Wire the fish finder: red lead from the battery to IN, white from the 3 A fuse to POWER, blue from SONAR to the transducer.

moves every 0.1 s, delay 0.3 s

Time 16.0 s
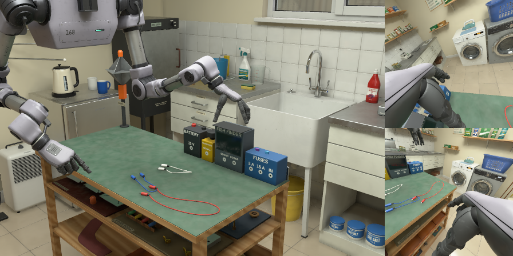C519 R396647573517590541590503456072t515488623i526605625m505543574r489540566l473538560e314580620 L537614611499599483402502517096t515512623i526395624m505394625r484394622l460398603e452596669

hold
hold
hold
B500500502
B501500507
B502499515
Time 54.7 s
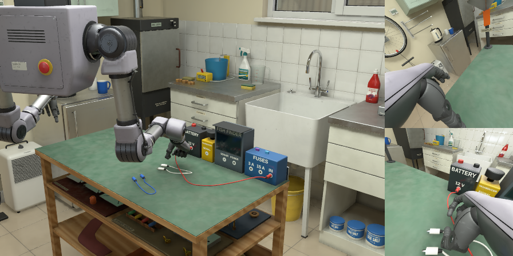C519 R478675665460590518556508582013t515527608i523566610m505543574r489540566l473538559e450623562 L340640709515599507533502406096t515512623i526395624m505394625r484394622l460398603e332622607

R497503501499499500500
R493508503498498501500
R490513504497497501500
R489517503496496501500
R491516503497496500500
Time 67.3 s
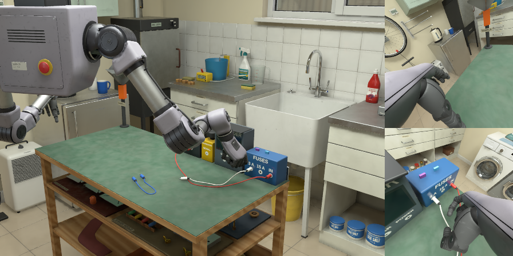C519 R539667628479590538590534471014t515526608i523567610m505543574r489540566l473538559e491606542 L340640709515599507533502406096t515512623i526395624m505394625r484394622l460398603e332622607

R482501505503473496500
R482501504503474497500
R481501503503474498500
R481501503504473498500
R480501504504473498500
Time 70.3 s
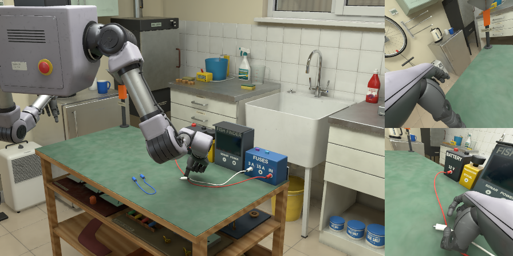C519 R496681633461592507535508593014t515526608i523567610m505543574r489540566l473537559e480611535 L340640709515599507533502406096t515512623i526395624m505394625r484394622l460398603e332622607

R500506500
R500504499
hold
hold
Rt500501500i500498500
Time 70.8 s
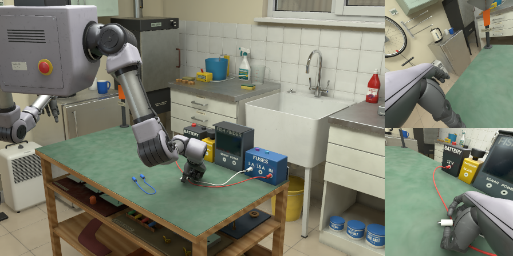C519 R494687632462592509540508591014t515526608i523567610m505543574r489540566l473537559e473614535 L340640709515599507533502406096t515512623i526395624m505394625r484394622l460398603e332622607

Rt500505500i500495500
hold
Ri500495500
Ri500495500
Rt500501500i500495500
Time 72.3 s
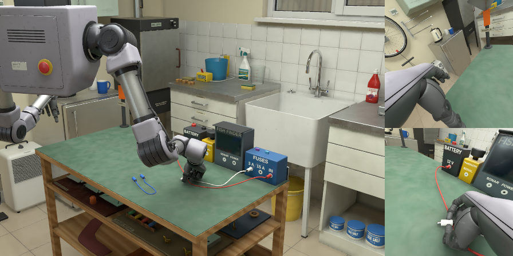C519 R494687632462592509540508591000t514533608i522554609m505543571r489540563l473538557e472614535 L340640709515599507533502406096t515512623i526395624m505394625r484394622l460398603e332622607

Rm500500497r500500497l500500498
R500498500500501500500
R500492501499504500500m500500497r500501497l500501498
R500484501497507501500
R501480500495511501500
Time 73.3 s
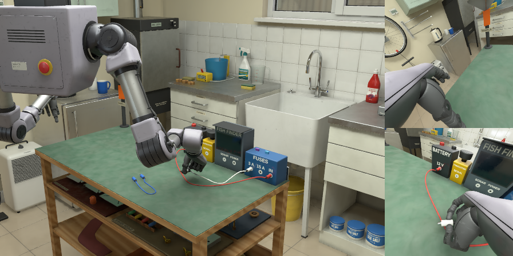C519 R496677632462592509560517578000t513534608i522554609m505544563r488542556l472539551e472613533 L340640709515599507533502406096t515512623i526395624m505394625r484394622l460398603e332622607

R517497502491526506500
R517497502492525507500
R517498502493526508500
R518498503494526509500t504512495i499489494m500501499r500501500l500501500
R518498503495526509500t504510495i499491495
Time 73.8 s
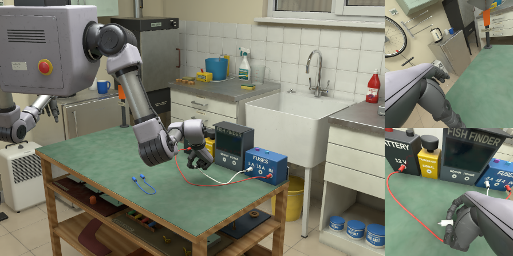C519 R505674633457589515586535538000t513534608i522554609m505544563r488542556l472539551e474615540 L340640709515599508533502406096t515512623i526395624m505394625r484394622l460398603e332622607

R518498503495526509500t504512495i499489494
R518499501496526510500t504513493i499488492
R517498501498526510500t504514493
R517497501499527510500
R517498501500526510500
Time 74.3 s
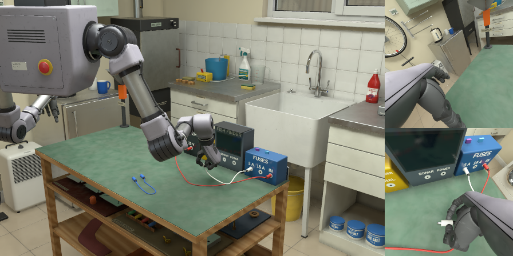C519 R513673635453584528586550496001t514534609i522554609m505545562r488543556l472540551e480614546 L340640709515599507533502406096t515512623i526395624m505394625r484394622l460398603e332622607

R517498502501525510500
R517498502502526511500
R516499503503526510500
R516501503504526509500
R515505504505524508500
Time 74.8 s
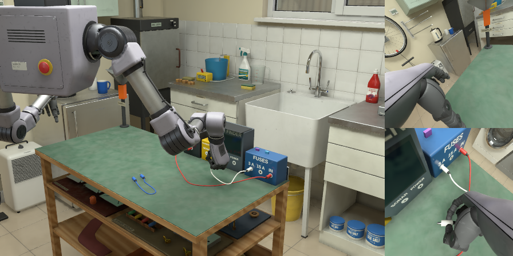C519 R524672637458573553559567455001t514534609i522554609m505545562r488543556l472540551e490609549 L340640709515599507533502406096t515512623i526395624m505394625r484394622l460398603e332622607

R514509505505522507500
R513514507504519506500
R510516507504514504500
R506512506503509503500
R503508503501506501500
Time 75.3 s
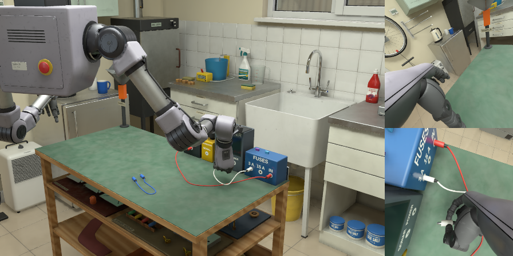C519 R533675640476563574525578442001t514534609i522554609m505545562r488543556l472540551e493607552 L340640709515599507533502406096t515512623i526395624m505394625r484394622l460398603e332622607

R502503503
R500501502500501500500
hold
R500501500
hold
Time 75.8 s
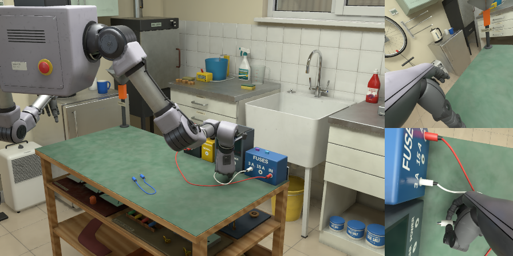C519 R535679643482560578517580442001t514534609i522554609m505545562r488543556l472540551e492608555 L340640709515599507533502406096t515512623i526395624m505394625r484394622l460398603e332622607

R500500500
R500500500t505516492i499486491
R503500505499501501500t505518490i499484489
R507501511498503503500
R510500515497504503500t505517491i499485490
R511500516497504503500t504512494i499489493l500500499
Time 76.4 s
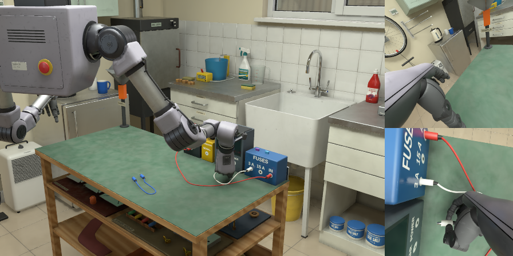C519 R535679643482560578517580442001t514534609i522554609m505545562r488543556l472540551e491609555 L340640709515599507533502406096t515512623i526395624m505394625r484394622l460398603e332622607

R509500513t504509496i499491495
R507499509
R505500505499500500500t504511495i499490494
R504500503
R502499502
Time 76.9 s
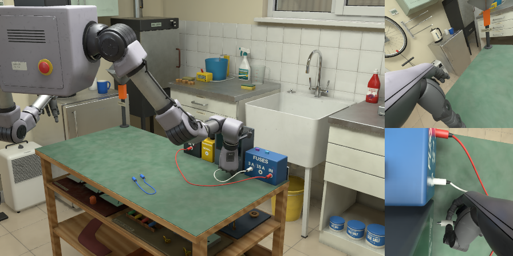C519 R540679650483562577509578439001t514534609i522554609m505545562r488543556l472540550e492608568 L340640709515599508533502406096t515512623i526395624m505394625r484394622l460398603e332622607

R501498501t503512494i499489493l500500501
R502496500t504513493i499488492
R502495500t504514493i499487492
R501499500t504516491i499486490
R500502502t504516492
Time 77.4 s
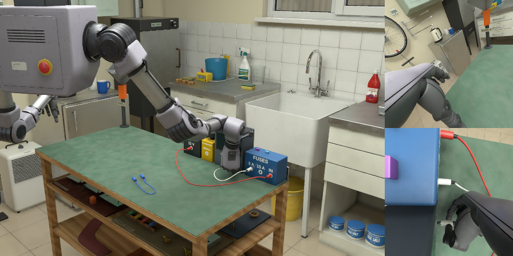C519 R541679651483563576509578438001t514534609i522554609m505545562r488543556l472540550e492608571 L340640709515599507533502406096t515512623i526395624m505394625r484394622l460398603e332622607

R501501503
R502499503
R503498503t505517491i499484489
R504498504t505518490
hold
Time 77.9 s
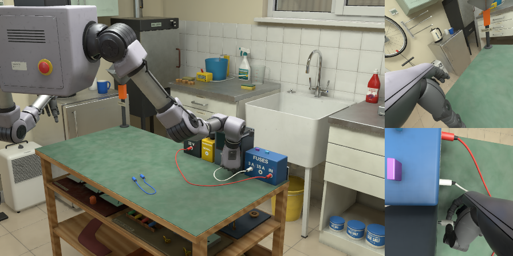C519 R542679651483563576509578438001t514534608i522554609m505545562r488543556l472540551e493607572 L340640709515599507533502406096t515512623i526395624m505394625r484394622l460398603e332622607

hold
hold
R503498505
R505497506
R506497507
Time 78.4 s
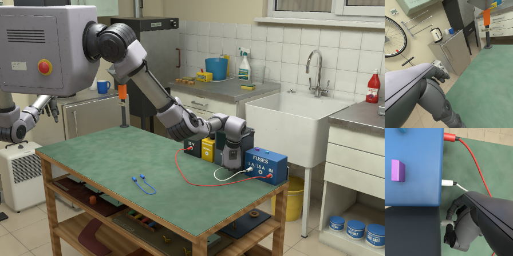C519 R542678652483563576509578438000t513534608i522554609m505545562r488543556l472540551e493607573 L340640709515599507533502406096t515512623i526395624m505394625r484394622l460398603e332622607

R506496507
R506496508t507517492i499483488
R507495509
R508495510
R507495509
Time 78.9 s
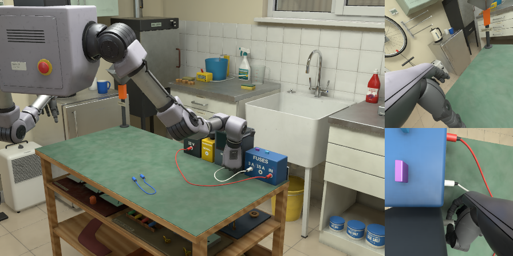C519 R543679652483563576509578437000t512535607i522554609m505545562r488543556l472540551e493607574 L340640709515599507533502406096t515512623i526395624m505394625r484394622l460398603e332622607

R508494508
R507495508
R504497505
R501499502
R498500500
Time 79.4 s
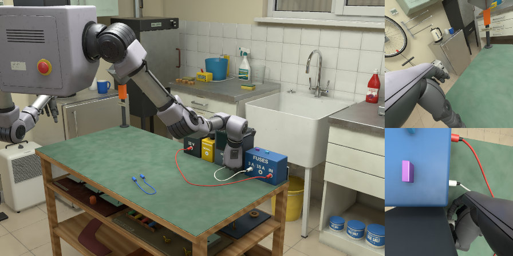C519 R544679653482563576508577437000t512536608i522555609m505545562r488543556l472540551e494606577 L339640709515599507533502406096t515512623i526395624m505394625r484394622l460398603e332622607

R497500498
R497500498
hold
R498501499
hold
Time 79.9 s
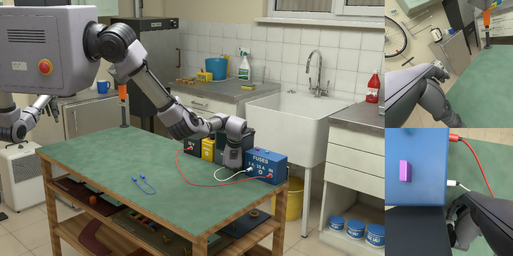C519 R543679653483563576509578438000t513535608i522554609m505545562r488543556l472540551e493607574 L340640709515599507533502406096t515512623i526395624m505394625r484394622l460398603e332622607

Rt505513494i499486491
Rt502504498i500495497
R499500500t500499500i500501500
hold
R499499499t500499500i500501500
R500497497
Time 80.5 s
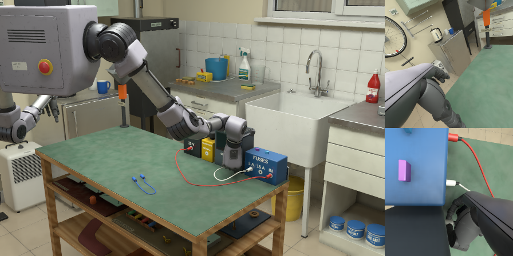C519 R543679653483563576509578438000t513535608i522555610m505545562r488543556l472540551e493607574 L340640709515599507533502406096t515512623i526395624m505394625r484394622l460398603e332622607

R500494494t500497500i500502500
R499489490499499499500t501494500i501508499m500499503r500499503l500499502
R496483485498497498500t501492500i501511499m500499506r500497506l501498505
R489477478495492496500t502495500i501508499r500497506l501498506
R481474472493487493500t501498500i500503500m500500506r500498506l500499505
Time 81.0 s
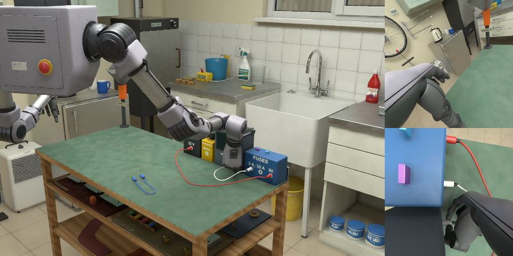C519 R543677651483563576509578438004t513533608i522558610m505545562r488543556l472540551e494607572 L340640709515599507533502406096t515512623i526395624m505394625r484394622l460398603e332622607

R472482467491483490500m500500506r500500505l500500504
R465492463491480487500t501501500m500499505l500500502
R460499462491478485500i500499500m500499503r500500502
R459502463493478485500
R461503463495479484500m500500501
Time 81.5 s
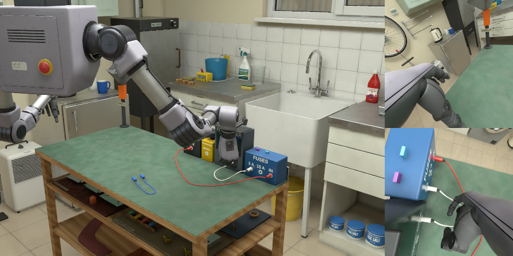C519 R535666638478573565529569433015t515526608i523567609m505544571r489540564l473538558e496605553 L340640709516599507533502406096t515512623i526395624m505394625r484394622l460398603e332622607

R462503461496479484500
R462503461497479483500
R461503461499479483500
R461504461501479484500
R462505460502479483500
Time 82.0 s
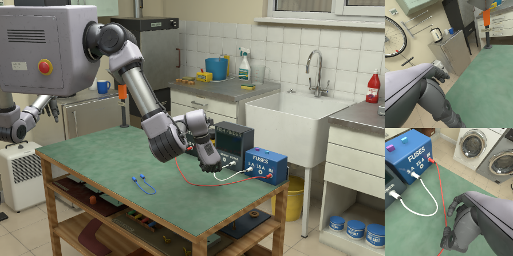C519 R512667615481587545575543449013t516527608i523566609m505543574r489540566l473538559e473609525 L340640709516599507533502406096t515512623i526395624m505394625r484394622l460398603e332622607

R467508465503481485500
R471510471504483487500
R479510479503487491500
R484510485503490494500
R490507492502494497500
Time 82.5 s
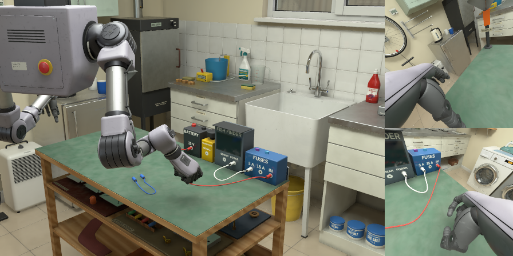C519 R494669596491591541596519480013t516527608i523566609m505543574r489540566l473538559e447603506 L340640709515599507533502406096t515512623i526395624m505394625r484394622l460398603e332622607

R494505495501497499500
hold
hold
hold
B502503503
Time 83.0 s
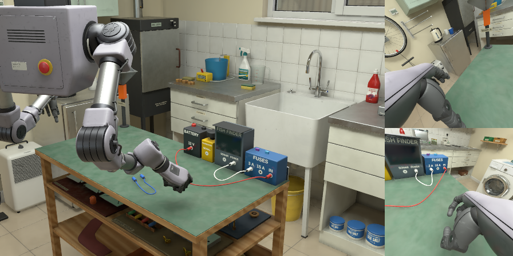C519 R486673589494590544599509496013t516527608i523566609m505543574r489540566l473538559e437596499 L340640709515599507533502406096t515512623i526395624m505394625r484394622l460398603e332622607

B508513511
B515527522
B521539532
B524547538
B525548539
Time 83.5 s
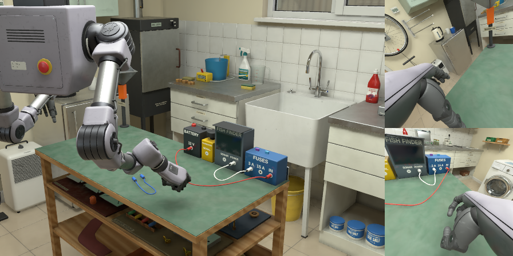C519 R484673593493590544600509498013t516527608i523566609m505543574r489540566l473538559e437596502 L335641711515599508535502406096t515512623i526395624m505394625r484394622l460398603e329622608

R500500499500500499500 B523544536
B520537531
B513525521
B506511510
hold
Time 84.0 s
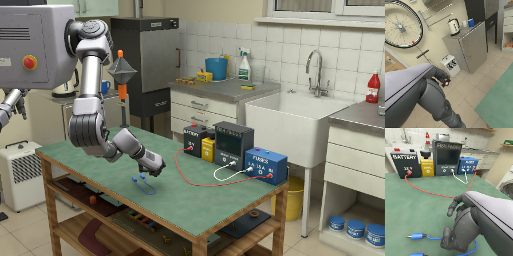C519 R457673625487590542599509512013t516527608i523566609m505543574r489540566l473538559e424596527 L293640721514599510548502412096t515512623i526395624m505394625r484394622l460398603e304622617

hold
hold
hold
hold
R500500500
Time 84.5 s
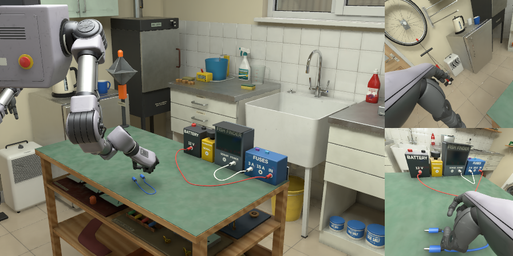C519 R452673630486590542599508515013t516527608i523566609m505543574r489540566l473538559e421596533 L286640721514599510550502413096t515512623i526395624m505394625r484394622l460398603e297622619

hold
hold
hold
R499506504499498501500
R499513508499496502500
R499517512499494503500
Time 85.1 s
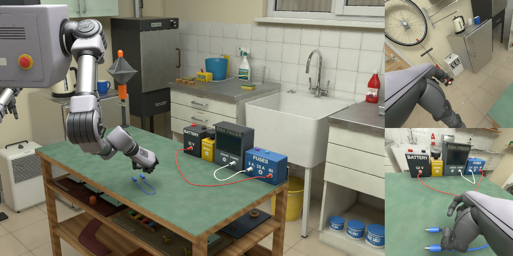C519 R452673630486590542599508515013t516527608i523566609m505543574r489540566l473538559e421596533 L286640721514599510550502413096t515512623i526395624m505394625r484394622l460398603e297622619

R499518512498494504500
R499517511498495503500
R499515508499497502500
R499512505499498501500
R499509503
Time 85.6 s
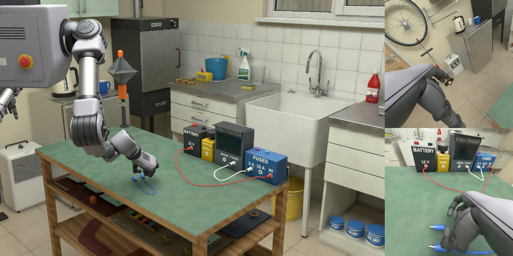C519 R451681635478590538596514523013t516527608i523566609m505543574r489540566l473538559e423601539 L286640721514599510550502414096t515512623i526395624m505394625r484394622l460398603e297622619

R500506502
R502504502
R504503502
R505502502
R503501501
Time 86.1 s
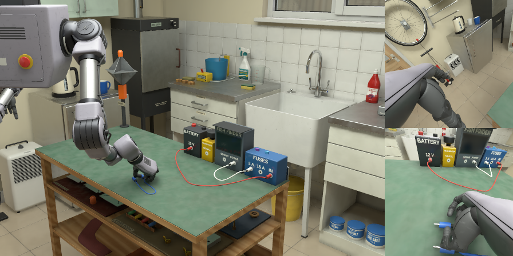C519 R451686637476590537596515525013t516527608i523566609m505543574r489540566l473538559e422604542 L286640721514599510550502414096t515512623i526395624m505394625r484394622l460398603e297622619

hold
hold
Rt500503500i500497500
Rt500504500i500495500
hold
